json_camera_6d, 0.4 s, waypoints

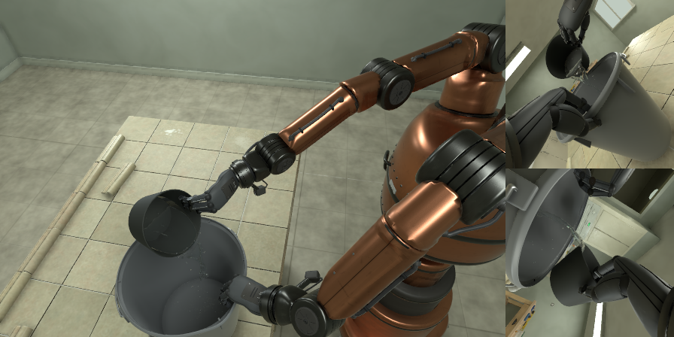R -137 76 747, -92 19 35, -17 59 -79, 0, tips 12 34 104, 16 43 105, 2 44 105, -10 46 104. L -34 263 715, -30 52 80, 84 55 -4, 0, tips 13 -32 104, 18 -42 105, 4 -44 105, -11 -45 103. Camera 947, -3 -68 -73
{"right": {"position": [-0.137, 0.076, 0.747], "rotation": [0.352, 0.785, 0.510, -0.175, 0.590, -0.788], "gripper": 0.000, "thumb": [0.012, 0.034, 0.104], "index": [0.016, 0.043, 0.105], "middle": [0.002, 0.044, 0.105], "ring": [-0.010, 0.046, 0.104]}, "left": {"position": [-0.034, 0.263, 0.715], "rotation": [0.457, -0.659, 0.597, 0.838, 0.545, -0.040], "gripper": 0.000, "thumb": [0.013, -0.032, 0.104], "index": [0.018, -0.042, 0.105], "middle": [0.004, -0.044, 0.105], "ring": [-0.011, -0.045, 0.103]}}

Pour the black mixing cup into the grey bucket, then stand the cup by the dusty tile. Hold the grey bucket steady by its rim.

{"right": {"position": [-0.133, 0.084, 0.748], "rotation": [0.204, 0.746, 0.634, -0.087, 0.659, -0.747], "gripper": 0.000, "thumb": [0.015, 0.063, 0.088], "index": [0.016, 0.027, 0.097], "middle": [0.005, 0.031, 0.096], "ring": [-0.010, 0.040, 0.102]}, "left": {"position": [-0.033, 0.263, 0.715], "rotation": [0.453, -0.661, 0.598, 0.839, 0.543, -0.035], "gripper": 0.000, "thumb": [0.017, -0.061, 0.089], "index": [0.016, -0.028, 0.098], "middle": [0.004, -0.036, 0.101], "ring": [-0.009, -0.035, 0.098]}}
